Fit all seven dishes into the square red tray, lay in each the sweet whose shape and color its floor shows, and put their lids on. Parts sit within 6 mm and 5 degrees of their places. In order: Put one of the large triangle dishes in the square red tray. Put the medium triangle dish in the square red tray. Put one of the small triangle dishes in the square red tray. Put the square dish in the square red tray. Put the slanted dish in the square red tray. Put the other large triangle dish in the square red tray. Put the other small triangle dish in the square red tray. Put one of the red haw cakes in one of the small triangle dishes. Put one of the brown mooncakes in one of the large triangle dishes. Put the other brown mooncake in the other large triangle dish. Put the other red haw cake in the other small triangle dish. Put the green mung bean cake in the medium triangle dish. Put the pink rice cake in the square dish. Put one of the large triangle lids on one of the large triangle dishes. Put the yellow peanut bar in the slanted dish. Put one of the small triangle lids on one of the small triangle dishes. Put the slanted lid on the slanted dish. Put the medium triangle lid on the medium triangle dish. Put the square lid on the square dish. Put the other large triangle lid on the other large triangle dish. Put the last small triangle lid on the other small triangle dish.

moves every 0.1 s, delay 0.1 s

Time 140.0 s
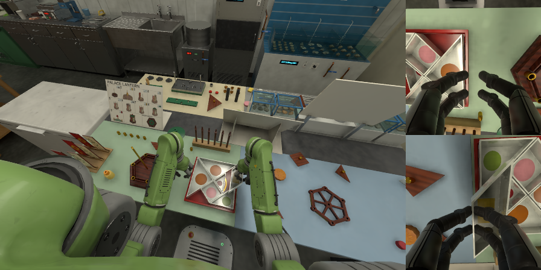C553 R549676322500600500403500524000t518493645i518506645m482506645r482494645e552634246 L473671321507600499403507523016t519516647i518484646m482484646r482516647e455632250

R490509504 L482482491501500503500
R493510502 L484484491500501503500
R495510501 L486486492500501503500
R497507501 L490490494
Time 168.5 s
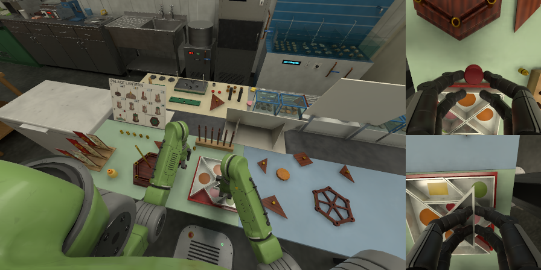C553 R523675300500600501477501403000t519495645i518507645m482507645r482494646e552632232 L475674339499600499523501597028t519522647i518478647m482480646r482519646e459628264

R472504493 Lt500496499i500505499m500501500r500498500
R472504494 Lt500497499
R472505494 Lm500501500r500499500
R472505493500499501500t500528482m500460468 Li500504499r500501500
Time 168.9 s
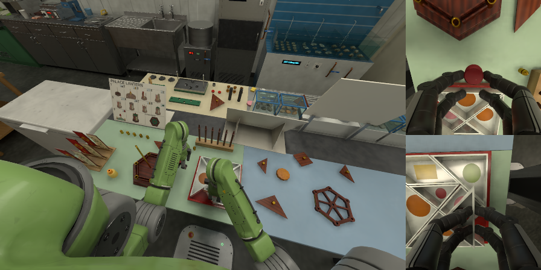C553 R512678298500600501477501403000t519495645i518507645m482506645r482494646e551634234 L475674339499600499523501597028t519522647i518478647m482481646r482518646e459628264

R472505493 Lm500499500
R473505494 Lt500498499i500503499
R476504494 Lr500501500
R481503496
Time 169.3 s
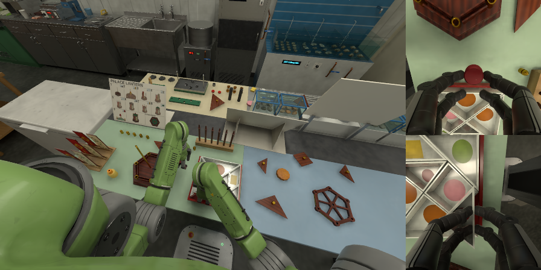C553 R501680296500600501478501402000t519495645i518507645m482506645r482494646e548635237 L475674339499600499523501597028t519522647i518478647m482480646r482519646e459628264

R487502497 Lt500495499i500506498m500503499r500497499
R493501497 Lt500493498i500510497m500506498r500494498
R497500498 Lt500492498i500511497m500507498r500493498
Lt500494498i500510497m500504499r500496499
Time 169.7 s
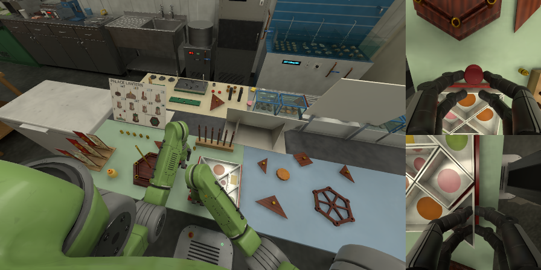C553 R496681295500600501478501402000t519495645i518507645m482506645r482494646e546636239 L475674339500600499523501597027t519522646i518479646m482484644r482515644e459628264

Lt500495499i500508498m500500501r500500501
Lt500496499i500506498m500497501r500503501
Lt500497499i500505499m500496501r500504501
Lt500497499i500504499m500496501r500504501
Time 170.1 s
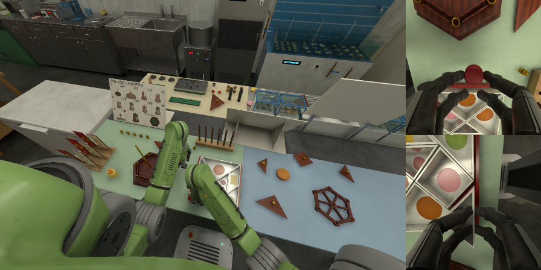C553 R496681295499600501478501402000t519495645i518507645m482506645r482494646e546636239 L475674339500600499523501597028t519522647i518479646m482483645r482516645e459628264

R501500498 Lm500497501r500503501
Lt500498500i500503500m500497501r500503501
hold
R501499499
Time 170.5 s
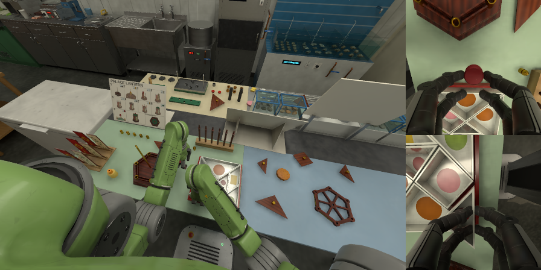C553 R497681295499600501478501402000t519495645i518507645m482506645r482494646e546636238 L475674339500600499523501597029t519523647i518478647m482480646r482519646e459628264

Li500503499
Lm500499500r500501500
R501500499
R502500498501499500500
R503502497
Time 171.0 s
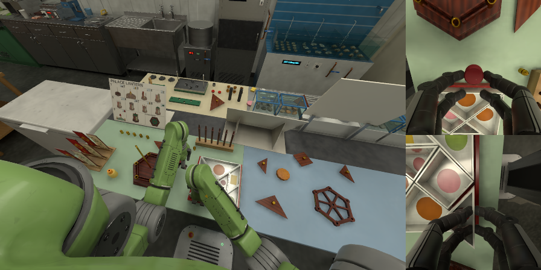C553 R497681295499600501478501402000t519495645i518507645m482506645r482494646e547636238 L475674339500600499523501597029t519523647i518478647m482479646r482520646e459628264

R504504497501499499500
R503506498
R501508499
R500508499
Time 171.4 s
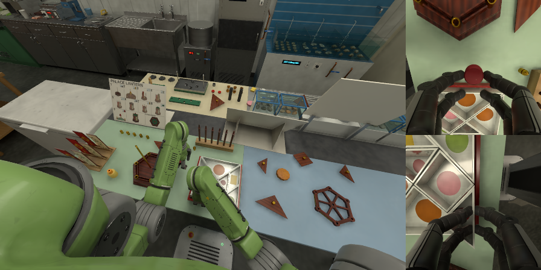C553 R498684294500600502479502402000t519495645i518507645m482506645r482494646e548637237 L475674339500600499523501597029t519523647i518478647m482479646r482520646e459628264

R500508499
R500509499
R500509499
R500508499
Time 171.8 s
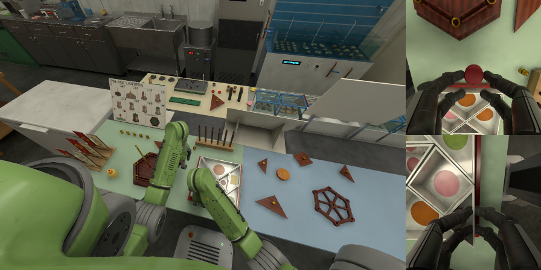C553 R498688294500600502479502402000t519495645i518507645m482506645r482494646e548639237 L475674339500600499523501597029t519523647i518478647m482479646r482520646e459628264

R500508499
R500508499
R500507499
R501505499
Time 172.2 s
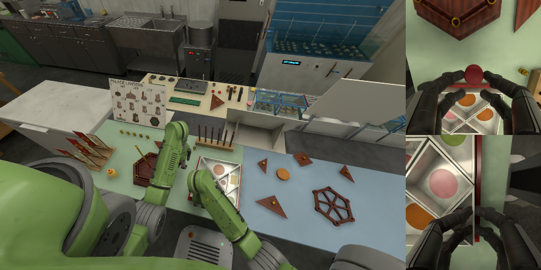C553 R498691294500600502479502402000t519495645i518507645m482506645r482494646e548640237 L475674339499600499523501597029t519523647i518478647m482479646r482520646e459628264

R501503499
hold
hold
Rt500523486i500466476m500466476r500534476
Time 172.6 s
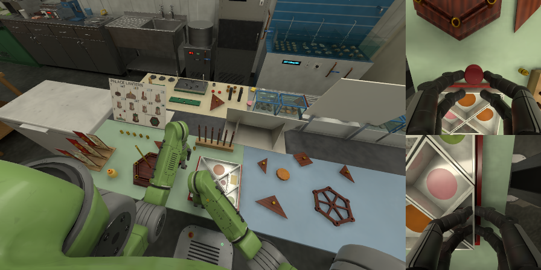C553 R498692294500600502479502402000t519494645i518507645m482507645r482494646e548640237 L475674339500600499523501597029t519523647i518478647m482479646r482520646e459628264

Rt500509496i500485493m500485493r500515493
Rt500499500i500500501m500500501r500500501
R500500499t500499500i500501500m500501500r500499500
Rt500499499i500501499m500501499r500499499
Rt500499499i500502499m500501499r500499499
R500500499t500498499m500502499r500498499
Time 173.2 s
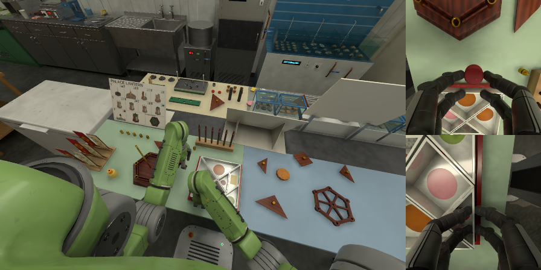C553 R498692294500600502479502402002t519492646i518509646m482509646r482491646e548640237 L475674339500600499523501597029t519523647i518478647m482479646r482520646e459628264

Ri500502500
Rt500499500i500501500
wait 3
R500490499
R500480499
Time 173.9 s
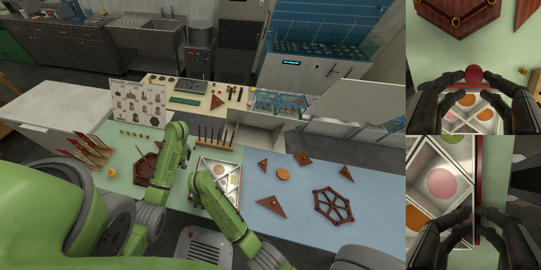C553 R498692294500600502479502402005t519490645i518511646m482511645r482490645e548640237 L475674339500600499523501597029t519523647i518478647m482479646r482520646e459628264

R500475499t500499501m500501501r500499501
R501478499t500498501i500501501r500498501
R500486499t500498501m500502501
R500495498i500501501
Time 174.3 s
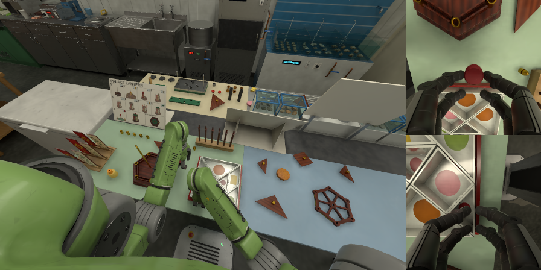C553 R498683294500600503479502402007t519489646i518512646m482512646r482488646e547637237 L475674339500600499523501597029t519523647i518478647m482479646r482520646e459628264

Ri500501500r500499500
Rt500499500
R501499500t500496500i500503500m500503500r500497500
R506499501500502500500t500491500i500509500m500509500r500491500 L501499499
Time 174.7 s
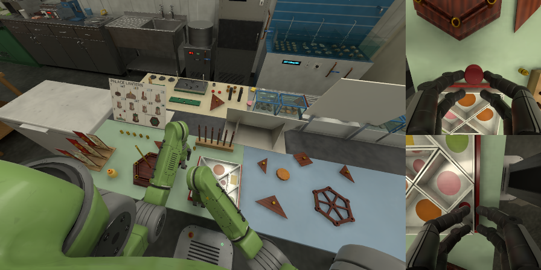C553 R498682294500600502480502402010t519487646i518513646m482513646r482487646e547637237 L475674339500600499523501597029t519523647i518478647m482479646r482520646e459628264

R512499503500505500500t500486500i500514500m500514500r500486500 L502500498
R520499505500508500500t500484500i500517500m500517500r500483500 L504500498
R528499508500511500500t500482500i500518500m500519500r500481500 L505501497
R536499511500514500500t500482500i500519500m500519500r500481500 L506501497
